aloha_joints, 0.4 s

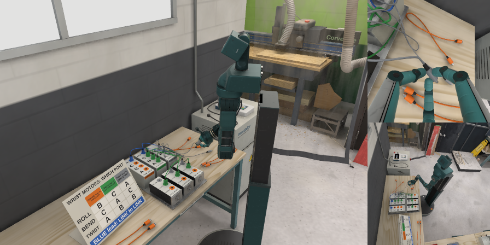R joints 81 2 99 57 -102 45, 294 -333 152, 52 -37 -77, -61 -79 -4, 15, tips 0 -15 150, 14 8 151, -13 8 151. Torso joints 836. Base. Camera -25 1326 1252, 22 -85 -48, -97 -24 -2
[1.409, 0.029, 1.735, 0.995, -1.774, 0.786, 0.10, 0.000, -0.015, 0.150, 0.014, 0.008, 0.151, -0.013, 0.008, 0.151, 0.836, 0.000, 0.000, 0.000]

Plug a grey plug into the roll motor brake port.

[1.393, 0.068, 1.662, 0.856, -1.788, 0.759, 0.00, 0.001, -0.012, 0.148, 0.007, -0.002, 0.146, -0.008, 0.011, 0.149, 0.836, 0.000, 0.000, 0.000]
